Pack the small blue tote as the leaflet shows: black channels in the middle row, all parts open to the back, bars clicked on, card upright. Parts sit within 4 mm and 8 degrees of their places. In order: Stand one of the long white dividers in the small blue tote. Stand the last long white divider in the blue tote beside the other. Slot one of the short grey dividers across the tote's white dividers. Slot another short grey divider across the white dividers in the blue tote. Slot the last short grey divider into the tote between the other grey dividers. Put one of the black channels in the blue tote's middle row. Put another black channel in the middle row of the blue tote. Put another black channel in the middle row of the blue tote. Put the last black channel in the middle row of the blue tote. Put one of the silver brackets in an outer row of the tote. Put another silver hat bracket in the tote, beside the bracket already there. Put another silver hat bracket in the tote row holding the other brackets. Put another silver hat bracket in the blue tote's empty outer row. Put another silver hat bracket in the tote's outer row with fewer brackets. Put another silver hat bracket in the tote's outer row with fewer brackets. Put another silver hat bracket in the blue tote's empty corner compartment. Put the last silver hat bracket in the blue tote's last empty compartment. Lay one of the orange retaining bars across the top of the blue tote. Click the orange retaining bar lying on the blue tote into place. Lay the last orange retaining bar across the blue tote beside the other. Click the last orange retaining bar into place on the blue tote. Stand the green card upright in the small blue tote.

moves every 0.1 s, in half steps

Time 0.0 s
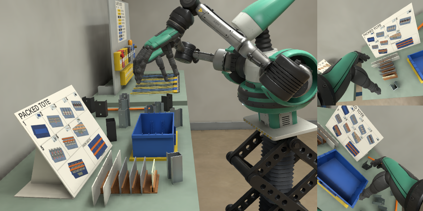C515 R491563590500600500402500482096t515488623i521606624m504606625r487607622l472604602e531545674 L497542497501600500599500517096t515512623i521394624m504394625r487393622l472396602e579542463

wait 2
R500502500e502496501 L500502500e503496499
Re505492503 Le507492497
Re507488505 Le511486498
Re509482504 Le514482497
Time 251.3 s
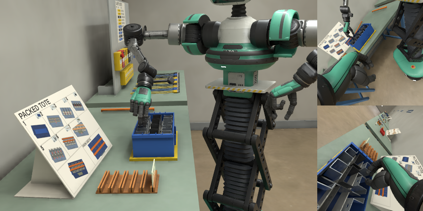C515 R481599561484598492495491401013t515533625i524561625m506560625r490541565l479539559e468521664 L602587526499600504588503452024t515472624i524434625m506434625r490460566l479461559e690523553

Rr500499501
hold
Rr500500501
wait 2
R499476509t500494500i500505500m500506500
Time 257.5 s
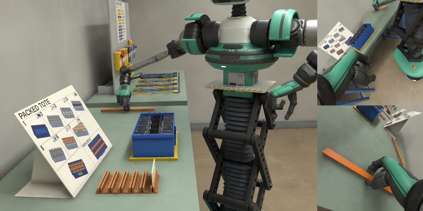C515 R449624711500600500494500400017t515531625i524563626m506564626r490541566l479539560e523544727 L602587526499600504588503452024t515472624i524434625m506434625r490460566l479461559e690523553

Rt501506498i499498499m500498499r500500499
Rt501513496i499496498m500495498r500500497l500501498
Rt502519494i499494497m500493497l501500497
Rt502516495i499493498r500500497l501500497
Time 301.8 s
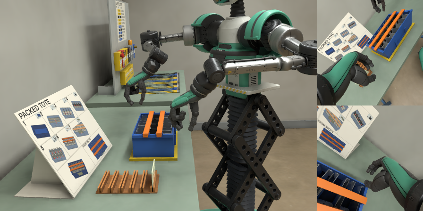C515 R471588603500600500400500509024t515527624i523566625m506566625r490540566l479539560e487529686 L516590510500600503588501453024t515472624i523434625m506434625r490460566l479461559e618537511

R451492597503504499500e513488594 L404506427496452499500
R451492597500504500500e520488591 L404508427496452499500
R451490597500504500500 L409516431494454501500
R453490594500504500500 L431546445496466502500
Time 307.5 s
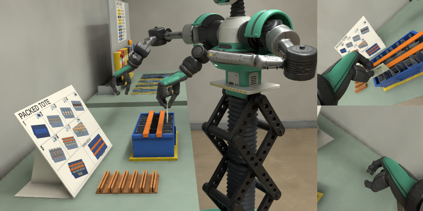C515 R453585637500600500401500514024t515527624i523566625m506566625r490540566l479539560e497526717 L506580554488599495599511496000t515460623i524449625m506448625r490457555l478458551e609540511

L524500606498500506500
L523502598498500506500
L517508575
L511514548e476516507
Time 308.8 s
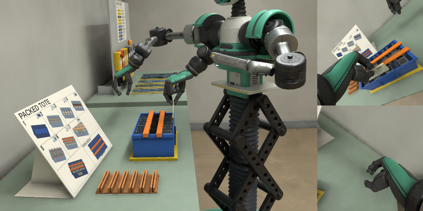C515 R456586637501600500401501514024t515527624i523566625m506566625r490540566l479539560e501526717 L513583573486599494599514496000t515460623i524448625m506448625r490457555l478458551e605547513

hold
hold
hold
hold
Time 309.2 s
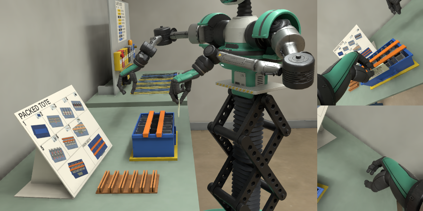C515 R459585637500600500401500514024t515527624i523566625m506566625r490540566l479539560e503526717 L516582572485599494599515496000t515460623i524448625m506448625r490457555l478458551e608547513

hold
hold
hold
hold
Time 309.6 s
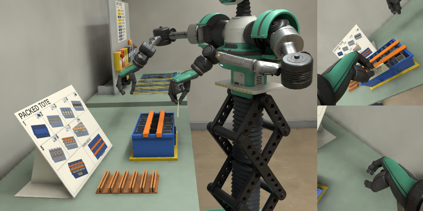C515 R460585637500600500401500514024t515527624i523566625m506566625r490540566l479539560e503526717 L517582572485599494599515496000t515460623i524448625m506448625r490457555l478458551e608547513

hold
L498512503
L504524505
L507538505
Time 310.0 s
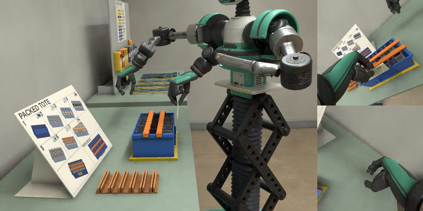C515 R459585637500600500401500514024t515527624i523566625m506566625r490540566l479539560e503526717 L516585573485599494599514496000t515460623i524448625m506448625r490457555l478458551e608548513

L506544502
L503540499
L500530500
L498514499
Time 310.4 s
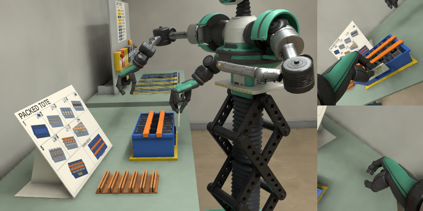C515 R459585637500600500401500514024t515527624i523566625m506566625r490540566l479539560e503526717 L517592573485599494599515496000t515460623i524448625m506448625r490457555l478458551e610550514

hold
hold
hold
hold
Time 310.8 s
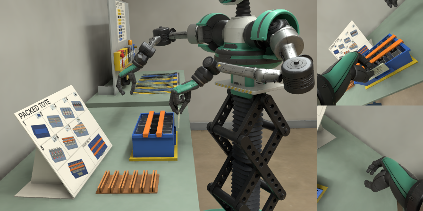C515 R459585637500600500401500514024t515527624i523566625m506566625r490540566l479539560e503526717 L517593573485599494599515496000t515460623i524448625m506448625r490457555l478458551e610551514

L500500500
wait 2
L492508502498502506500
L483516500498502511500
L481520499
L486516500499500504500
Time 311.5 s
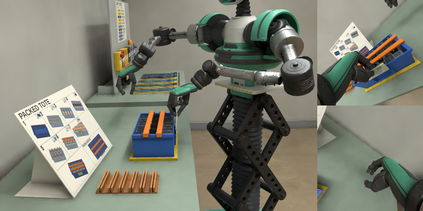C515 R459585637500600500401500514024t515527624i523566625m506566625r490540566l479539560e503526717 L514595573481598493598519495000t515460623i524448625m506448625r490457555l478458551e610552515

L493514500
L497514501
L499510502500502500500t507464479i494523488
L501506506500504500500
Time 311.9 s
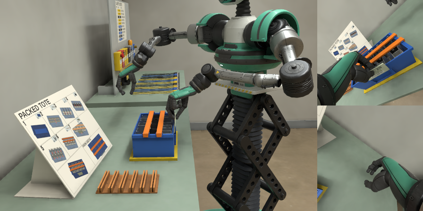C515 R459585637500600500401500514024t515527624i523566625m506566625r490540566l479539560e503526717 L513598573480598493598520495000t515460623i524448625m506448625r490457555l478458551e609554516

L500504507501506498500
L500504507503506499500
L499504502504504498500
L499506497505502496500
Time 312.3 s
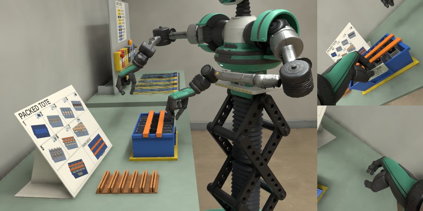C515 R459585637500600500401500514024t515527624i523566625m506566625r490540566l479539560e503526717 L513599574481598495598519491000t515460623i523448626m506448625r490457555l478458551e609554516

L497508493507498493500
L496508492510496490500
L495504494509496487500
L493502495506498487500
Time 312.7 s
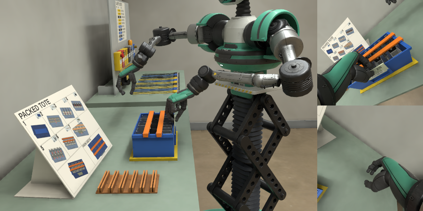C515 R459585637500600500401500514024t515527624i523566625m506566625r490540566l479539560e503526717 L512601573487599501599513494000t515460623i523448626m506448625r490457555l478458551e608553516

hold
hold
hold
hold
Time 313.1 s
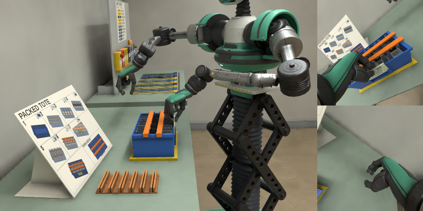C515 R459585637500600500401500514024t515527624i523566625m506566625r490540566l479539560e503526717 L512601573490600502599510494000t515460623i523448626m506448625r490457555l478458551e607553516

L501500498
hold
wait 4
L502500501
hold
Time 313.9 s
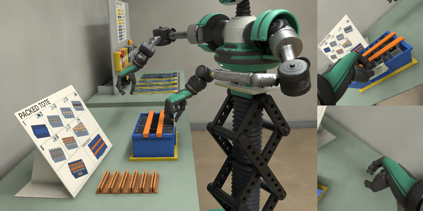C515 R459585637500600500401500514024t515527624i523566625m506566625r490540566l479539560e503526717 L512601573490600502599510494000t515460623i523448626m506448625r490457555l478458551e607553516

L503498499
hold
hold
hold
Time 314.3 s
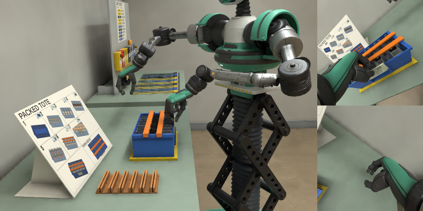C515 R459585637500600500401500514024t515527624i523566625m506566625r490540566l479539560e503526717 L512601573490600502599510494000t515460623i523448626m506448625r490457555l478458551e608553515

L502500501501500506500
L502500501501500513500
L503500499503498521500
L504500498502498528500
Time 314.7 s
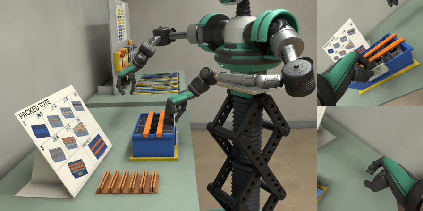C515 R459585637500600500401500514024t515527624i523566625m506566625r490540566l479539560e503526717 L512601573480598503598520495000t515460623i523448626m506448625r490457555l478458551e611553515

L506502499501500530500
L504502501501500527500e535504502
L502502501501500520500
L500500500500500514500
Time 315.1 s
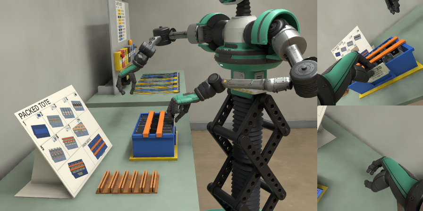C515 R459585637500600500401500514024t515527624i523566625m506566625r490540566l479539560e503526717 L512601573464593503593536495000t515459623i523448626m506448625r490457555l478458551e618554516

L499500502
hold
hold
hold
Lt500501500i501492501m501492500l501500500
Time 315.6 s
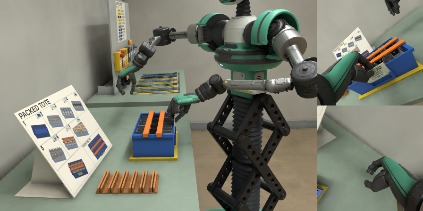C515 R459585637500600500401500514024t515527624i523566625m506566625r490540566l479539560e503526717 L512601573463593503593538495000t515459623i523448626m506447625r490457555l478458551e619555516

Lt500501500i500492501
Lt500501500i502482503m502489502
Lt500499500i502482503m503483505
L498502499502500501500i503482502m503483505
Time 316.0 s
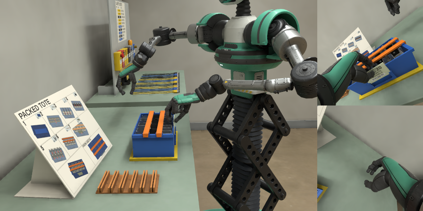C515 R459585637500600500401500514024t515527624i523566625m506566625r490540566l479539560e503526717 L512601573462593503592538495017t515461624i525428629m509431629r490457555l479458551e619555516

Li504482500m503482503
Li504482499m502482502
L500500500i504482498m502482501
Li503485497m502481499
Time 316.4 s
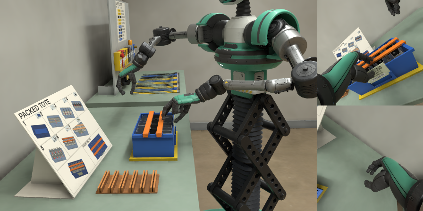C515 R459585637500600500401500514024t515527624i523566625m506566625r490540566l479539560e503526717 L512601573462592504592538495039t515461624i530407628m512408632r490457555l479458551e619555516

Li503488497m502481498
Li502489496m502481496
Li502489496m502482495
Li502489496m502482494
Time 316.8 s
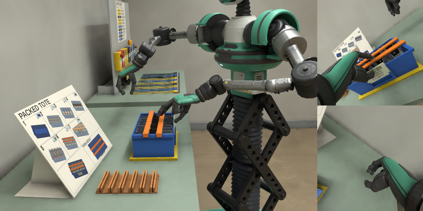C515 R459585637500600500401500514024t515527624i523566625m506566625r490540566l479539560e503526717 L512601573462592504592538495057t515461624i533394624m514384627r490457555l479458551e619555516

L500502500i502490495m502482492
L500508500i502489495m501483491
L498514499i502490495m501483490
L497520501i502491495m501484488
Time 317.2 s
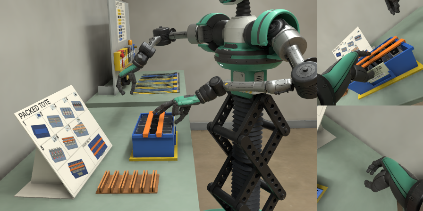C515 R459585637500600500401500514024t515527624i523566625m506566625r490540566l479539560e503526717 L512603573462592504592538496074t515461624i535383619m516361615r490457555l479458551e619555516

L499520502i502490494m501488490
L499520502i502489492
L500520500i502488491
L500520500i502489490
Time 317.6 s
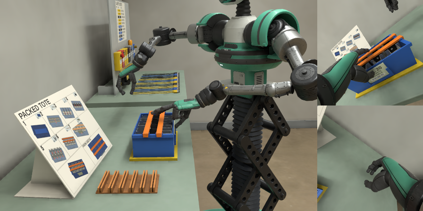C515 R459585637500600500401500514024t515527624i523566625m506566625r490540566l479539560e503526717 L512607573462592504592538495085t515461624i537369609m517352607r490457555l479458551e620557517

L503518499i501491491
L508514498
L513498499
L514476500i499496496m499500500
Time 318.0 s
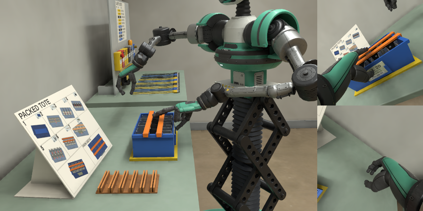C515 R459585637500600500401500514024t515527624i523566625m506566625r490540566l479539560e503526717 L514608573462592504592538496086t515460623i538365606m517352607r490457555l479458551e621558518

L510448500i494494495m493499499
L506424499499500497500i492493494m491498499
L500416500500500490500i492494495m491498499
L497424501497500479500i495498498m494499499
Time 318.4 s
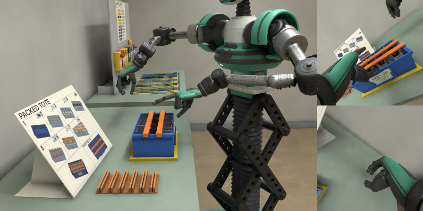C515 R459585637500600500401500514024t515527624i523566625m506566625r490540566l479539560e503526717 L515594572466594504594535496090t515459623i529359600m507350606r490457555l479458551e621552515

L494442501498500474500i497500500e455468484
L496460502499502477500
L499478502m499500500
L502490501501500496500i499501500
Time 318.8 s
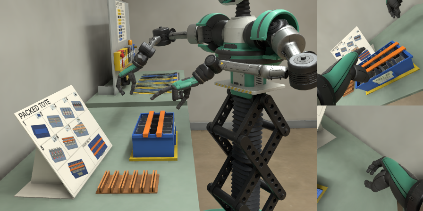C515 R459585637500600500401500514024t515527624i523566625m506566625r490540566l479539560e503526717 L515587573478597503597522494090t515459623i527359600m505351606r490457555l479458551e614547513

hold
hold
hold
hold
hold
